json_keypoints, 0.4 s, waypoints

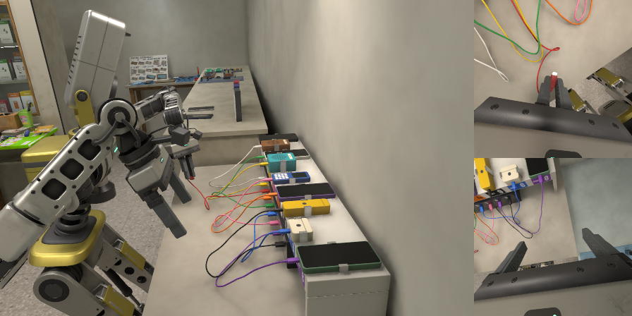R 325 -418 285, 42 -1 -91, -5 -100 -1, 110. L 305 127 119, 16 -21 -96, -77 -64 1, 11. Base. Camera 393 -988 610, 7 93 -37, 99 -10 -6
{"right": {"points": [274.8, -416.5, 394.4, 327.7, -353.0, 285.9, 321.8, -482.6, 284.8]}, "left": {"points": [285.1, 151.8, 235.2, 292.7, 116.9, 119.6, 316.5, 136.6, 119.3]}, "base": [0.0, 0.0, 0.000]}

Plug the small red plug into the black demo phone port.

{"right": {"points": [274.8, -416.4, 394.6, 327.7, -352.9, 286.0, 321.7, -482.8, 284.9]}, "left": {"points": [330.3, 269.9, 257.5, 353.8, 248.8, 141.3, 361.3, 267.4, 141.2]}}
